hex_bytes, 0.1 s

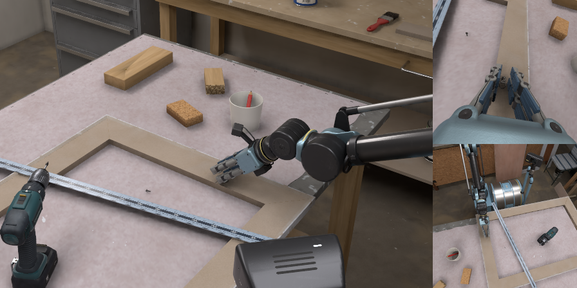R 34 994 1369, -59 68 44, 59 0 80, 21. Camera 1044, 1 55 83, 100 -1 0

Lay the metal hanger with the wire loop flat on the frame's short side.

8008008007F78077F6C13
